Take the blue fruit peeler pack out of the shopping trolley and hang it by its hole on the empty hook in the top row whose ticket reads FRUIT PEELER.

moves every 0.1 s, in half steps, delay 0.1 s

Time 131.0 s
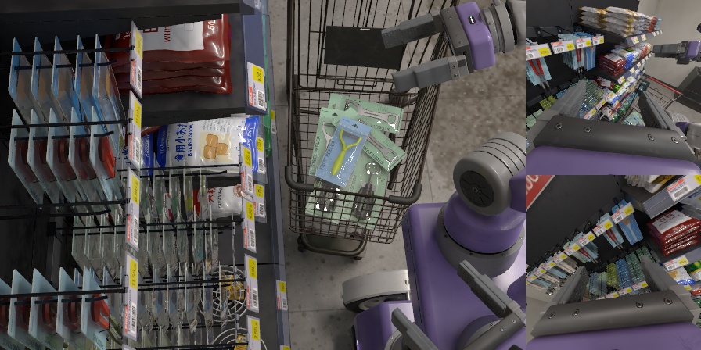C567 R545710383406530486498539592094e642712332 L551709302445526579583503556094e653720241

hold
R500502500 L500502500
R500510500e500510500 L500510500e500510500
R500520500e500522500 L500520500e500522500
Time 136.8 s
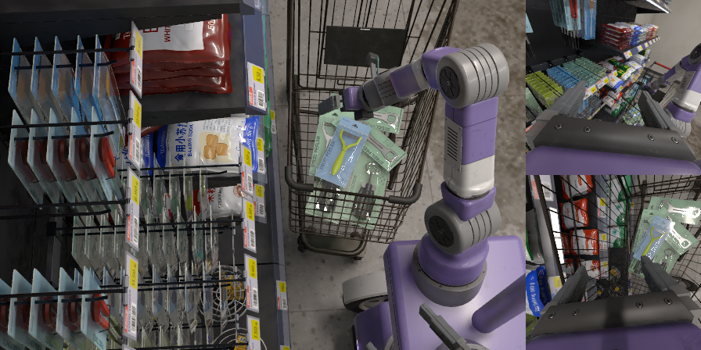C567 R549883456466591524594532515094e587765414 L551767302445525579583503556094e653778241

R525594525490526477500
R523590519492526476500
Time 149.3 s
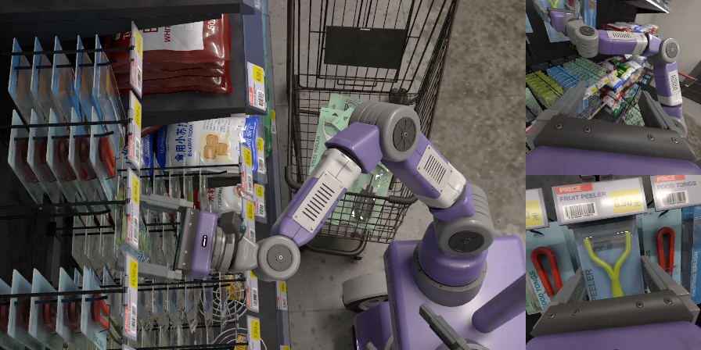C567 R449745333404472510511499599092e553767385 L551767302445526579583503556094e653778241

hold
hold
R493500502
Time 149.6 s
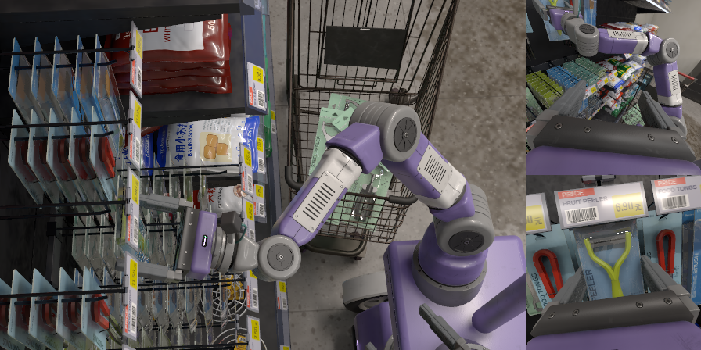C567 R450745333405472510511499599092e553767385 L551767302445526579583503556094e653778241

R485500501499502502500
R483502500
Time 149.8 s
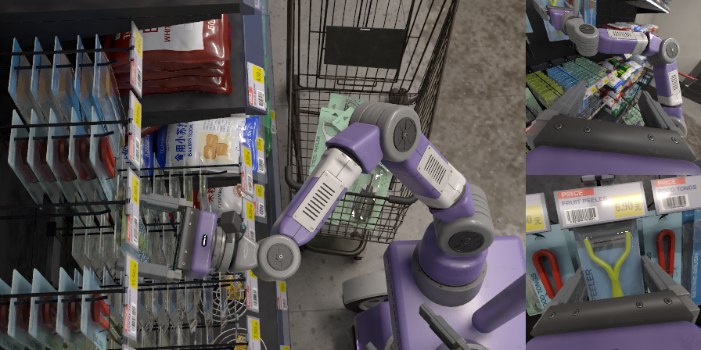C567 R449745333405472511511499599092e552768384 L551767302445526579583503556094e653778241

R484504498
R483504500
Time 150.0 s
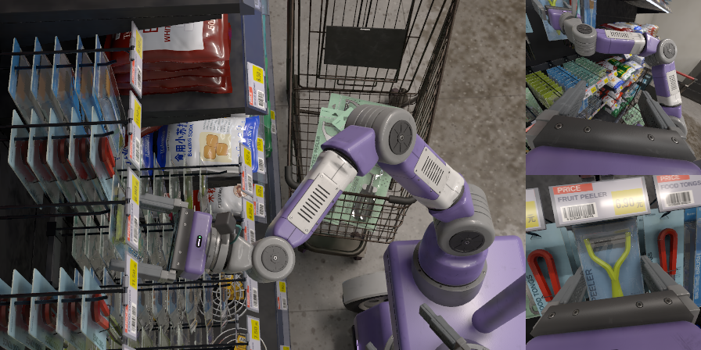C567 R447745333405471511512499599092e550769383 L551767301445526579583503556094e653778241

R479508498
R475510499
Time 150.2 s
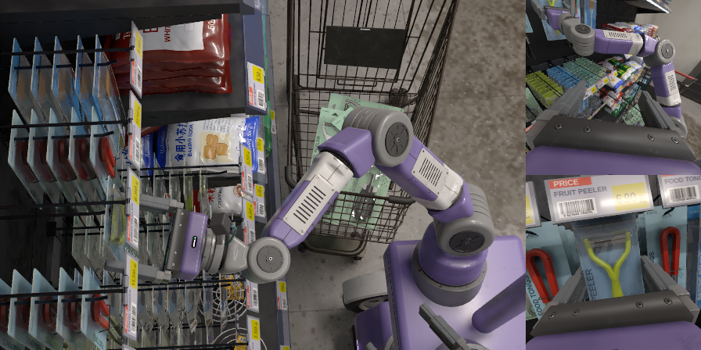C567 R445746333405471511512499599092e549770383 L551767302445525579583503556094e653778241

R470508499
R470506499
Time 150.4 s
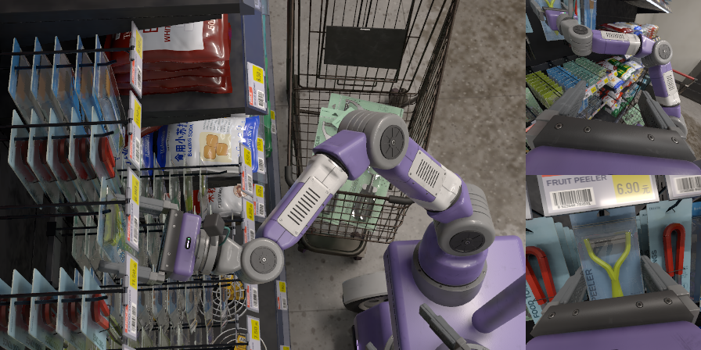C567 R442747333405471511512499599092e547771382 L551767302445526579582503556094e653778241

R472504500
R483502500
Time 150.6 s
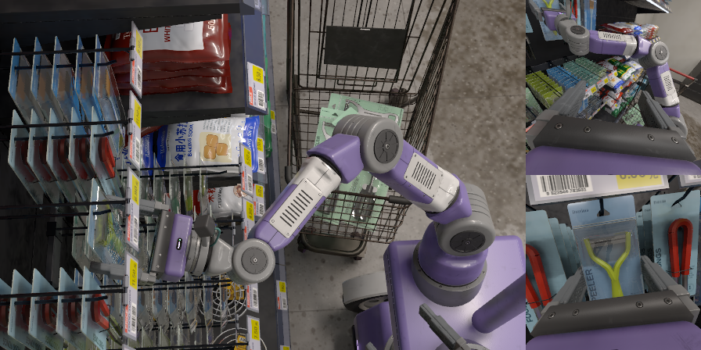C567 R438748333405471511512499599092e545773380 L551767302445526579582503556094e653778241

hold
R502500501500500500500
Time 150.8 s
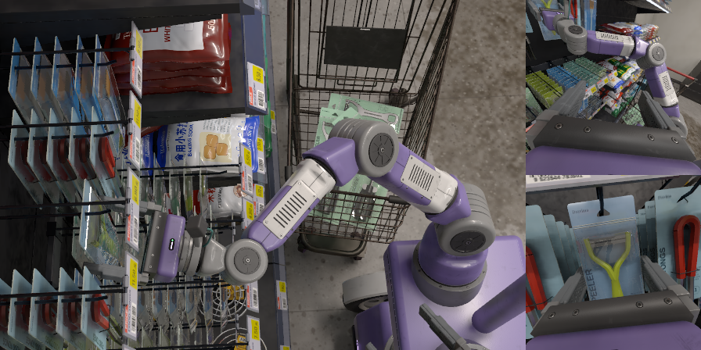C567 R437748333405471511512499599092e544773380 L551767301445526579582503556094e653778241

hold
R499500502500500500514
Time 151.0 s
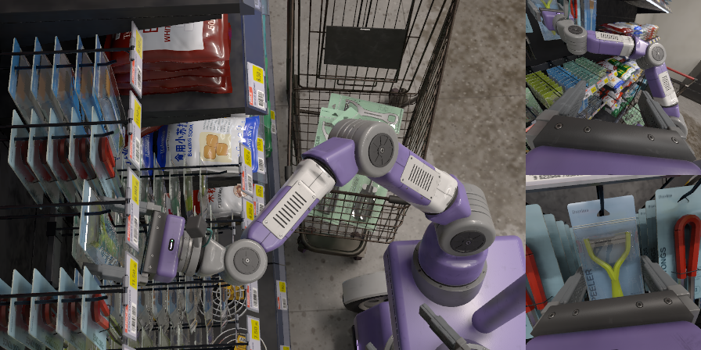C567 R437748333405471511512499599092e544773380 L551767302445525579583503556094e653778241

hold
R500500500500502500500
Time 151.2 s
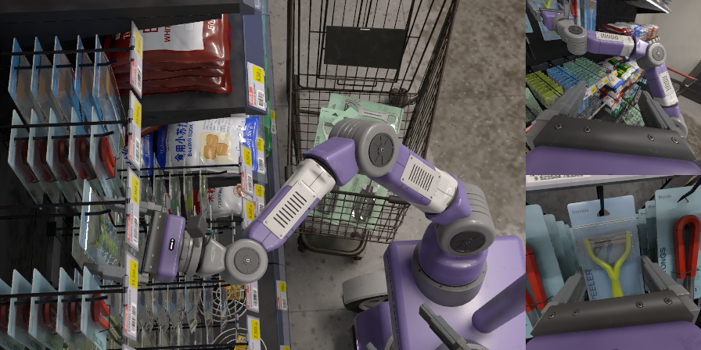C567 R437748333405471511512499599092e544773380 L551767301445525579583503556094e653778241

R504500501498508499500
R508500501498516499500
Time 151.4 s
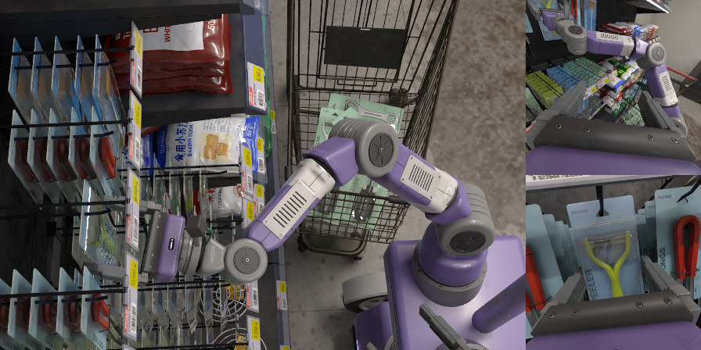C567 R437748333405471512513499599094e544773379 L551767302445526579583503556094e653778241

R511500500500524500500
R511500498500526500500
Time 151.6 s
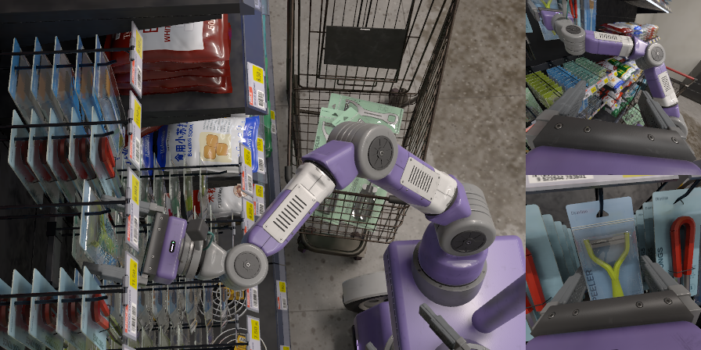C567 R438748333406472519520499598094e543774376 L551767302445526579583503556094e653778241

R514500497500522500500
R519500496500514500500
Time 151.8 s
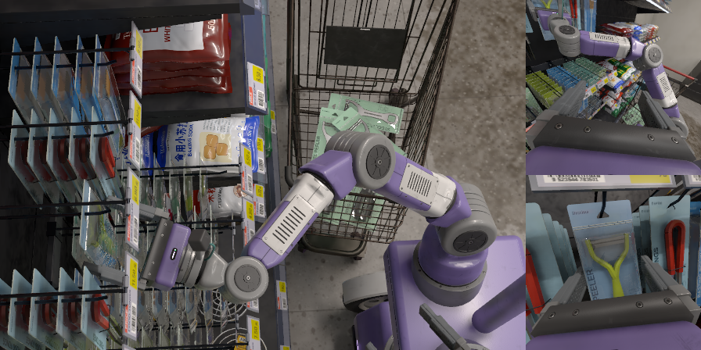C567 R439748333408472528529499596094e542774372 L551767302445526579583503556094e653778241

R525500497500508500500
R532500495
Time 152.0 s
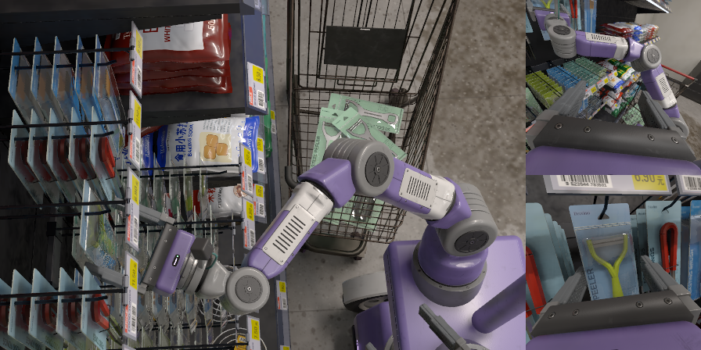C567 R442748332410472532533499594094e542774371 L551767301445526579583503556094e653778241

R541500494
R548504497500498500500
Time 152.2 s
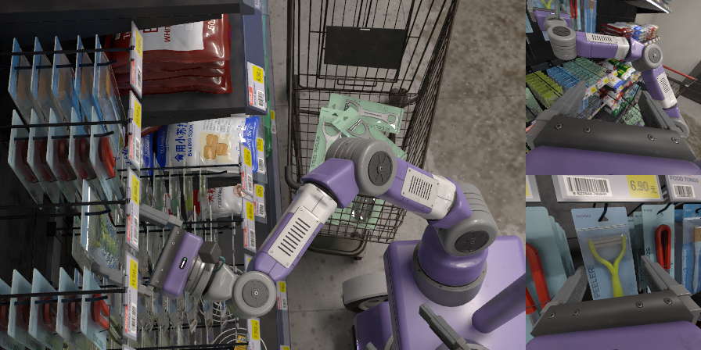C567 R445748332410471532534499594094e544772372 L551767302445526579583503556094e653778241

R560516495500492500500
R568530492500486500500
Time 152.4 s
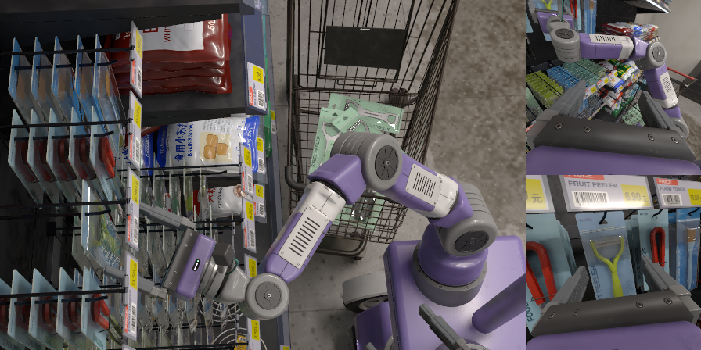C567 R451748331409471531533499594094e548769376 L551767301445525579583503556094e653778241

R575534488500484500500
R579536485500482500500
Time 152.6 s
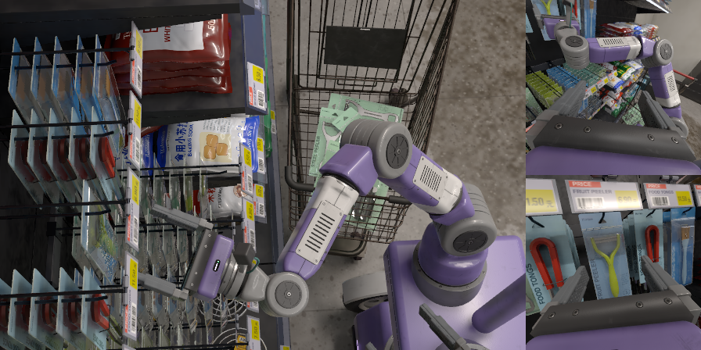C567 R459752330408471526527499596094e553766380 L551767302445526579583503556094e653778241

R570532486500484500500
R553526490498488499500
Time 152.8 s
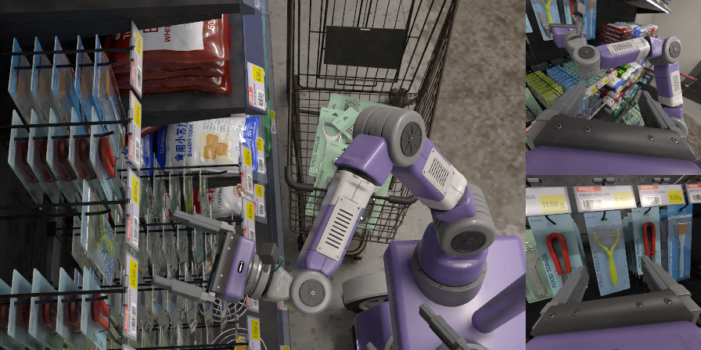C567 R468756329406471519520499598094e558763384 L551767302445525579583503556094e653778241

R527514496
R509506499501498498500
